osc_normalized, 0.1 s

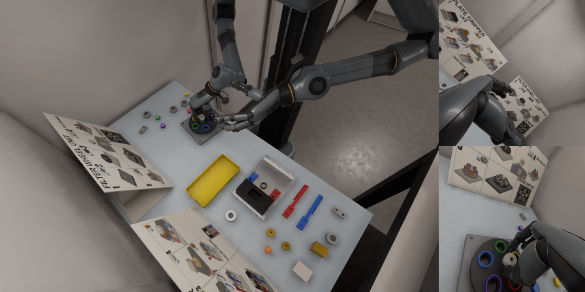R 443 -39 952, 2 -1 -100, 83 -56 2, 10, tips 12 28 123, 25 63 125, 6 45 63, -14 43 57. L 471 180 1231, 44 -89 -9, -84 -45 29, 96, tips 17 13 122, 29 -106 123, 6 -107 125, -18 -107 121. Camera 718 485 1643, -29 -44 -85, -77 64 -6

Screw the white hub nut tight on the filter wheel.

[0.000, -0.001, 0.000, 0.000, 0.000, 0.000, 0.77, 0.000, -0.012, 0.001, 0.001, 0.009, 0.003, 0.000, 0.000, 0.000, 0.000, 0.000, 0.000, 0.000, -0.001, 0.000, 0.000, 0.000, 0.000, -1.00, 0.000, 0.000, 0.000, 0.000, 0.000, 0.000, 0.000, 0.000, 0.000, 0.000, 0.000, 0.000]
